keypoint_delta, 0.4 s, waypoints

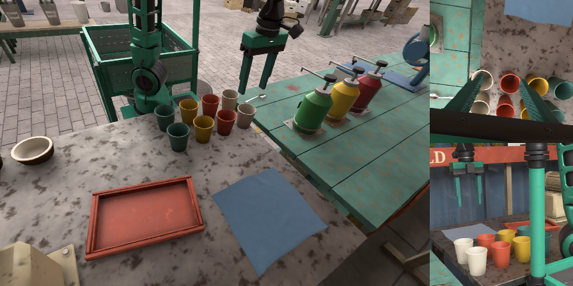R 157 331 606, 0 100 1, -86 0 -52, 77. Camera 558, 7 70 71, 100 -10 0

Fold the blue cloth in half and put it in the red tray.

R536536391483500488517500509
